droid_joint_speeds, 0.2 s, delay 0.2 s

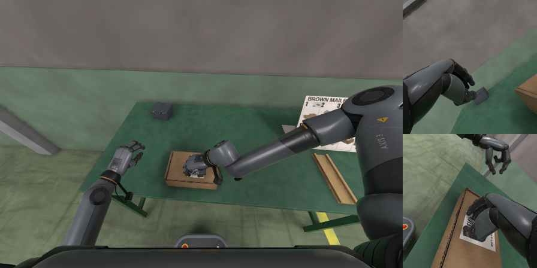R joints 86 52 -120 125 22 -19 59, 390 26 93, 0 0 -100, 25 97 0, 27, tips 17 30 122, 26 75 124, 6 72 123, -13 40 64. L joints -38 18 2 137 69 -16 -49, 460 267 173, 77 -19 -61, -59 16 -79, 13, tips 17 -32 123, 25 -61 124, 6 -62 124, -13 -40 67. Torso joints 765. Base. Head 0 49. Camera 128 0 667, 66 0 -75, 0 -100 0

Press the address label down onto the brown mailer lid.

[0.03, -0.03, -0.01, -0.04, 0.04, 0.03, -0.01, 0.58, 0.000, 0.000, 0.000, 0.000, 0.000, 0.000, 0.000, 0.000, 0.000, 0.000, 0.000, 0.000, 0.01, 0.02, 0.01, -0.02, 0.03, 0.01, 0.00, 0.87, 0.000, 0.000, 0.000, 0.000, 0.000, 0.000, 0.000, 0.000, 0.000, 0.000, 0.000, 0.000, 0.000, 0.000, 0.000, 0.00, 0.00, 0.00]
